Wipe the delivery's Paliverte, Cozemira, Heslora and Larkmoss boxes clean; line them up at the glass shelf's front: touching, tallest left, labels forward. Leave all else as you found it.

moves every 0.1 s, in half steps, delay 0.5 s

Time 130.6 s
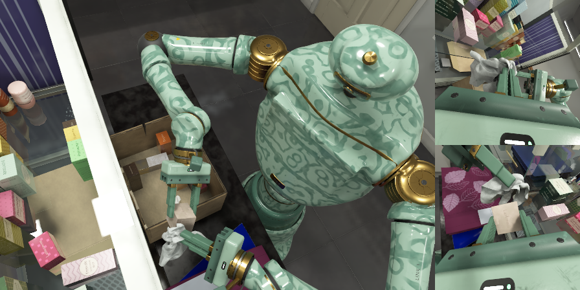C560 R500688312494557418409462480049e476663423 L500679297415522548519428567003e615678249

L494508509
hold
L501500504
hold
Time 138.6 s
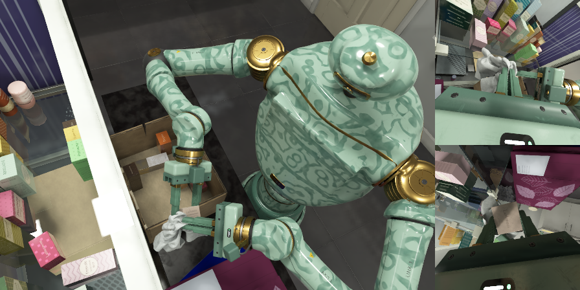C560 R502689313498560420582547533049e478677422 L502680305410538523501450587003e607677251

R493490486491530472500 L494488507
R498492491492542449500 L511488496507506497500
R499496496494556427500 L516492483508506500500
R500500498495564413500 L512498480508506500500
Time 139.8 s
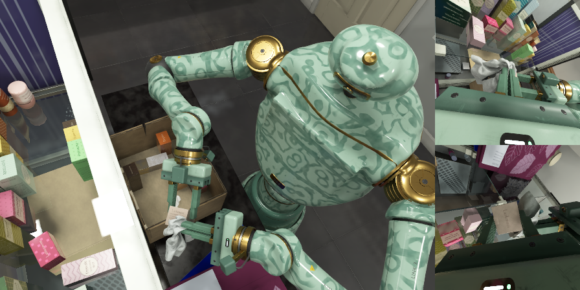C560 R500688312494557418585460466049e480682420 L500679302412536531506443582003e609675249

R504494499497502495500 L499504504
R502494498497502495500 L473476501
R504496499497500493500 L461460500
R506498499497500493500 L467468500
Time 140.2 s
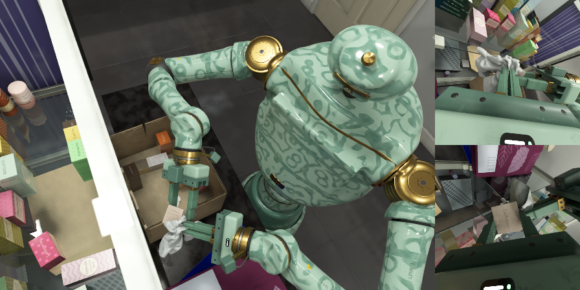C560 R499688312494558419573447456049e480683419 L502686304412536532506443582003e611679250

R509496498499500496500 L493496503
R509496498499500496500 L520524504
R507494497499500496500 L534540505
R504494499497502495500 L527534506
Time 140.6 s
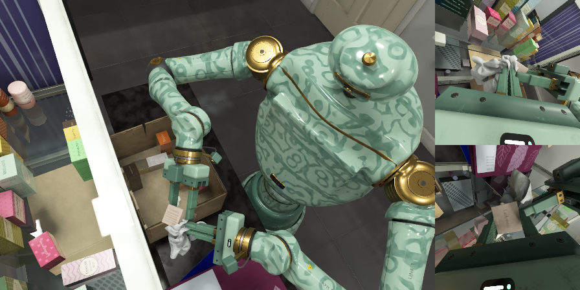C560 R499688312492557419570445454049e480684419 L502685303412536532506443582003e612680250

R502494498497502495500 L501504504
R502494498497502495500 L473476503
R504496499497502495500 L459462502
R506496499497500495500 L464462499
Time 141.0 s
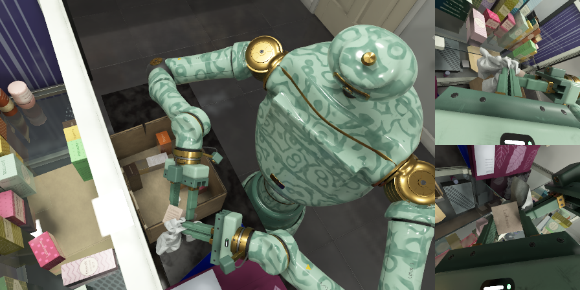C560 R499688312494558419566442453049e480684419 L502686303412536532506443582003e611679250

L490462488
L512464482
L515476485
hold
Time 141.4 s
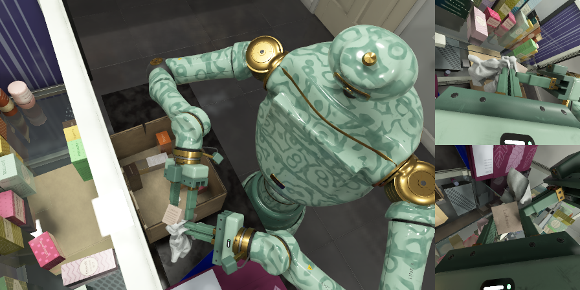C560 R499688312493558419563439451049e480684419 L501685303412536532506443582003e612680250

hold
hold
hold
hold
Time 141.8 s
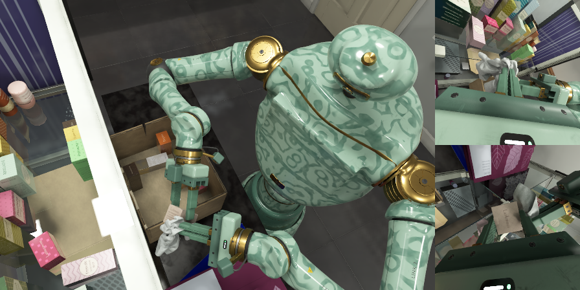C560 R500688312494557418562438452049e480684419 L500678301412536532506443582003e609675249

R502498500
hold
hold
hold
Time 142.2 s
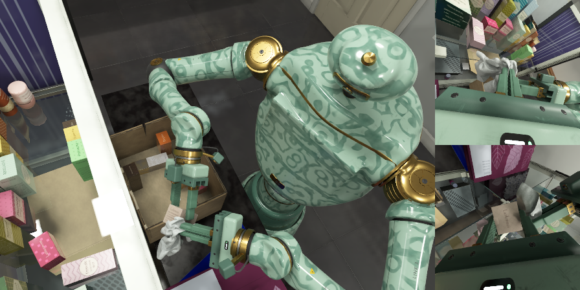C560 R500688312494557418562438452049e480684419 L500677300412536532506443582003e610674249

hold
hold
hold
hold
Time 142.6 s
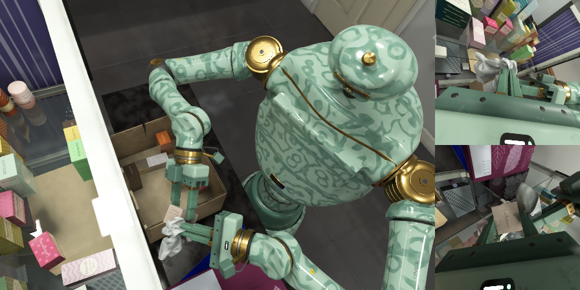C560 R500688312494557418562438452049e480684419 L500677300412536532506443582003e610674249

hold
hold
hold
hold
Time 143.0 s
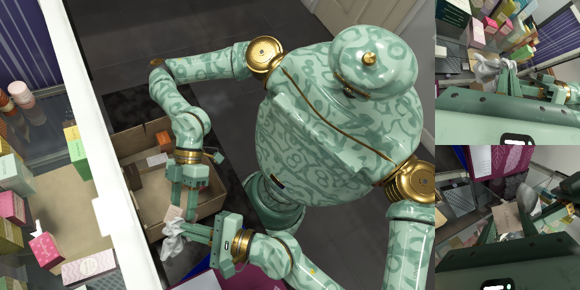C560 R500688312494557418562438452049e480684419 L500677300412536532506443582003e610674249

hold
hold
hold
hold
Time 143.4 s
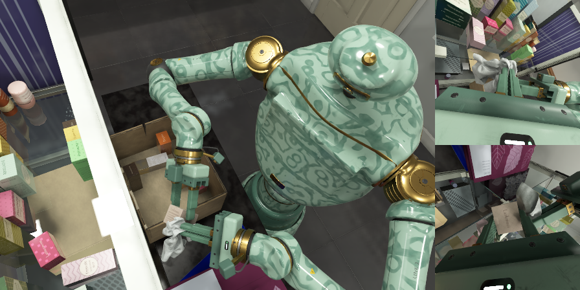C560 R500688312494557418562438452049e480684419 L500677300412536532506443582003e610674249

hold
hold
hold
L518518504
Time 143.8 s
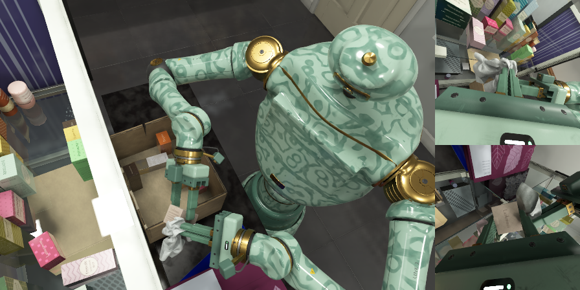C560 R500688312494557418562438452049e480684419 L500677300412536532506443582003e610674249

L531536508
L534546511
L526544511
L510534512
L498520512
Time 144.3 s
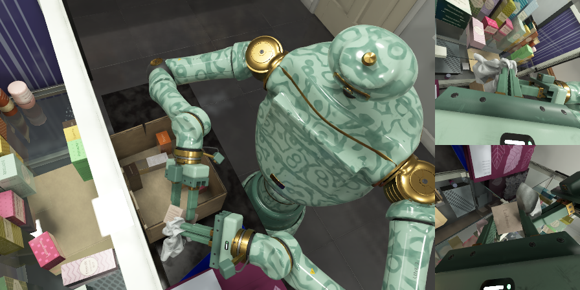C560 R500688312494557418562438452049e480684419 L500677300412536532506443582003e610674249

L494508509
hold
hold
R504496499498500498500 L500500502
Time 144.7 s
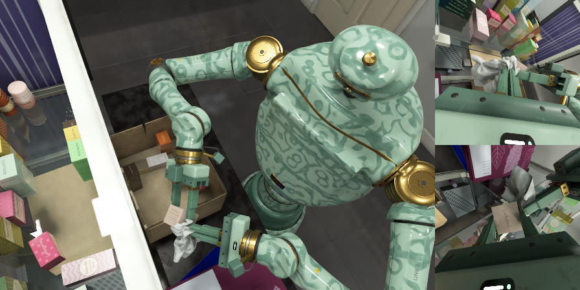C560 R500688312494557418562438452049e480684419 L506686302412536532506443582003e616680249

hold
hold
hold
hold
